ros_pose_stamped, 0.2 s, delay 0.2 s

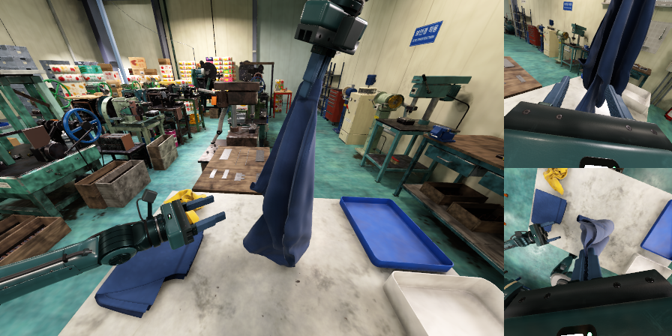R 500 -72 622, 12 22 -97, 58 -80 -11, 3. L 444 136 341, 62 -79 -3, -79 -62 0, 66. Base. Head 5 30. Camera 120 8 657, 86 8 -50, 9 -100 0
right_pose: {position: {x: 0.5000, y: -0.0718, z: 0.6219}, orientation: {x: -0.945, y: -0.300, z: -0.093, w: 0.087}}
right_gripper: {position: 0.0033}
left_pose: {position: {x: 0.4440, y: 0.1363, z: 0.3414}, orientation: {x: 0.645, y: -0.314, z: 0.626, w: 0.305}}
left_gripper: {position: 0.0658}
base: {forward: 0.0000, left: 0.0000, turn_left: 0.000}
head: {pan: 0.088, tilt: 0.523}

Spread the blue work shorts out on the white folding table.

right_pose: {position: {x: 0.4997, y: -0.0718, z: 0.6228}, orientation: {x: -0.945, y: -0.300, z: -0.093, w: 0.087}}
right_gripper: {position: 0.0004}
left_pose: {position: {x: 0.4436, y: 0.1363, z: 0.3417}, orientation: {x: 0.645, y: -0.314, z: 0.626, w: 0.305}}
head: {pan: 0.089, tilt: 0.522}
